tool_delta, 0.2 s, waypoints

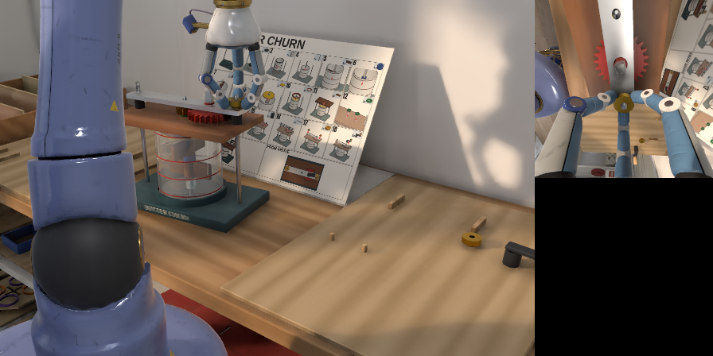R -55 263 949, 0 100 0, 90 0 44, 24, tips 0 -20 146, 17 10 146, -17 10 146. Base. Camera 475, -1 39 92, 100 1 0

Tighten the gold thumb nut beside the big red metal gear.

R501500499500500534485t500509496i489493494m510496496 B500500500
